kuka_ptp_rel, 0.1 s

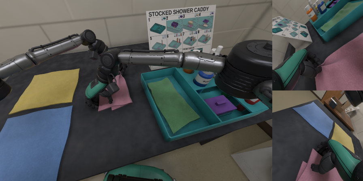R joints 102 3 -96 84 108 -57 -36, 402 188 17, 3 -8 -100, -35 93 -9, 49, tips 15 15 124, 21 78 125, 4 79 125, -13 80 122, -28 82 109. L joints 94 46 -83 79 109 -60 -43, 608 150 28, 0 -1 -100, -35 94 -1, 3, tips 16 -39 124, 22 -57 125, 4 -57 126, -12 -51 122, -28 -53 109. Torso joints 171. Base. Head 6 37. Camera 179 9 389, 64 8 -76, 10 -100 -2

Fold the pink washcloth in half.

R: PTP_REL {A1 -0.05, A2 0.25, A3 -0.02, A4 0.18, A5 -0.04, A6 0.01, A7 -0.07}
R: GRIP(48.5)
R: SET_thumb({thumb_x 0.1, thumb_y 1.9, thumb_z -0.8})
R: SET_index({index_x 0.0, index_y -1.7, index_z 0.5})
R: SET_middle({middle_x 0.0, middle_y -1.2, middle_z -0.2})
R: SET_ring({ring_x 0.0, ring_y -1.6, ring_z 0.0})
R: SET_little({little_x 0.0, little_y -1.0, little_z 0.0})
L: GRIP(0.0)
